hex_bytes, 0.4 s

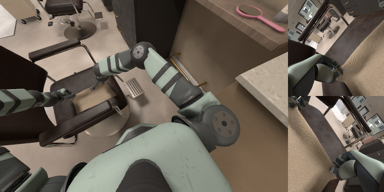R -296 589 387, 0 100 1, -65 -1 76, 2, tips 14 35 103, 19 50 105, 4 49 104, -11 44 102. L -487 586 270, 0 100 2, 54 1 -84, 0, tips 16 -36 103, 21 -48 105, 3 -47 104, -10 -43 102. Camera 633, 0 90 43, 100 0 0

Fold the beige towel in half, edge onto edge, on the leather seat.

7CF8F98BD800800800FFF7E36F78748078BA83B7F388C82980089480D7FE6FB8C1800800800FFF7E590687580874983E7FA75A8277FA78680D
